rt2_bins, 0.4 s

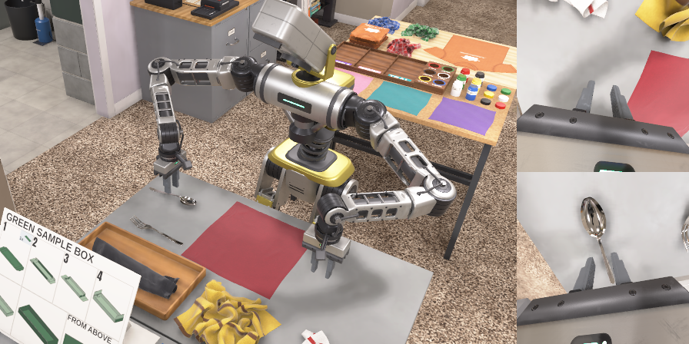R 344 -296 865, 0 -1 -100, 100 8 0, 30. L 416 305 927, 0 0 -100, 8 -100 0, 30. Base. Camera 1328 688 1952, -67 -44 -59, -58 81 5

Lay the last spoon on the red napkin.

0 128 128 125 128 128 127 194 128 128 128 128 128 128 185 128 128 128
